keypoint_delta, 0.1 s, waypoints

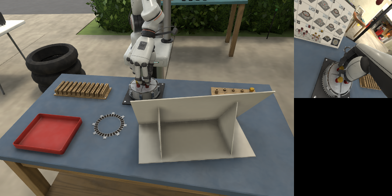R -37 531 776, -1 100 0, -45 0 -89, 10, tips 21 49 176, 34 79 178, 8 81 178, -15 61 80, -31 59 72. Base. Camera 636, -4 64 77, 100 7 0

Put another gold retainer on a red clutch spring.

R500500499502500487495500519t501513496i498492498m500493497r500500500l501499501 B500501500
